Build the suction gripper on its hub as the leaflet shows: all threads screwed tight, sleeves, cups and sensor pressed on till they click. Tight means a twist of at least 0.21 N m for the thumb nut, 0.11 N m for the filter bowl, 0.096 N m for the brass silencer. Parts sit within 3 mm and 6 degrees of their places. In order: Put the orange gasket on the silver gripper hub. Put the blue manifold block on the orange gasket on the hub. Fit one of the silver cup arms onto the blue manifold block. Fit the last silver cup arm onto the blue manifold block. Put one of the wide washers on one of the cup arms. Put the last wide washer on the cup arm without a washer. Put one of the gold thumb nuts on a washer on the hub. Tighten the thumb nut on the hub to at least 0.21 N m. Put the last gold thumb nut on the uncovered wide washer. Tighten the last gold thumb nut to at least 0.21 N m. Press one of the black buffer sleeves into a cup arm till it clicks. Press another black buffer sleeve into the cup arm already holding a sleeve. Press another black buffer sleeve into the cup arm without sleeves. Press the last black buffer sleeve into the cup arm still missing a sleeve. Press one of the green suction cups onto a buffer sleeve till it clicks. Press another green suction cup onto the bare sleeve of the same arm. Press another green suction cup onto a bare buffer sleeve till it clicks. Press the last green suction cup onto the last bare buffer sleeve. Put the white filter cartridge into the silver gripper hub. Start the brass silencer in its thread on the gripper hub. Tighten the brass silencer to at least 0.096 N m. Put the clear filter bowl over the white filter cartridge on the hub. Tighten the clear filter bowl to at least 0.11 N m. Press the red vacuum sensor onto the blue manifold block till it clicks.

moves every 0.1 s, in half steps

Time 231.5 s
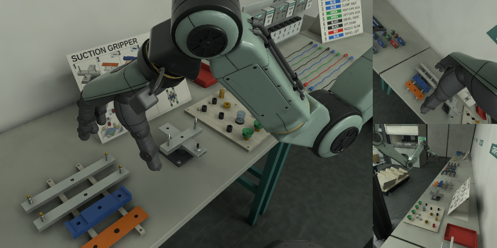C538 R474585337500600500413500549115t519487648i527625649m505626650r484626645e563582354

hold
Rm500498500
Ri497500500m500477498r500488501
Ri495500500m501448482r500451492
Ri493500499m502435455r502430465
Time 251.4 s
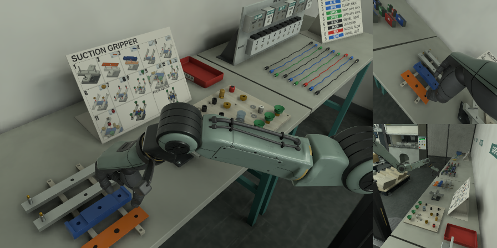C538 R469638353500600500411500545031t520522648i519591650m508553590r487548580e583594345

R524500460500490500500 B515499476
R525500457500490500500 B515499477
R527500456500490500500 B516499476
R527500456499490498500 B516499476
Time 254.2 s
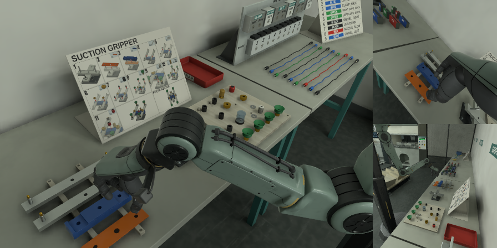C538 R469638349500600500410500544031t520522648i519591650m508553590r487548580e579610334

R507500483500496500500 B504500494
R504500486 B503500495
R503500489499498498500 B502500496
R503500489499498498500
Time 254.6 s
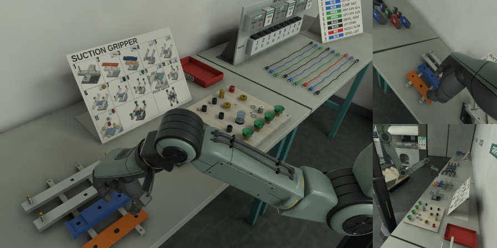C538 R469638348500600500410500543031t520522648i519591650m508553590r487548580e578611333

R502500490500498500500
R501500493
R499498494500498500500
hold
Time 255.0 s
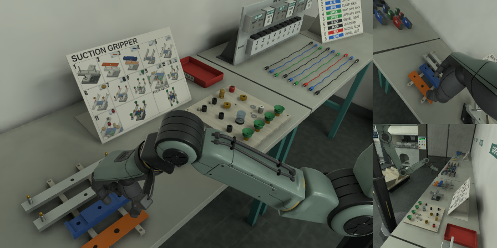C538 R469638346500600500409500542031t520522648i519591650m508553590r487548580e579611333

R500500500
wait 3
R500498500
Re496510500
Re491522500
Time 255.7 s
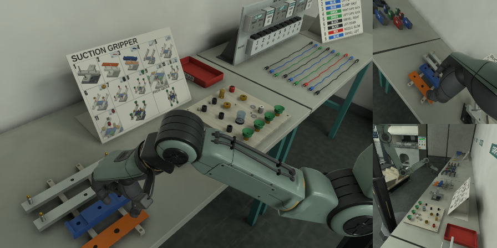C538 R469637346500600500409500542031t520522648i519591650m508553590r487548580e578611333

Re488528499
Re487524500
R500500500e489520501
Re494512501
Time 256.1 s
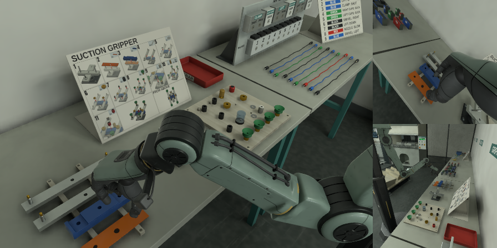C538 R469637346500600500409500542031t520522648i519591650m508553590r487548580e576617333

hold
hold
hold
hold
R496506502500502500500
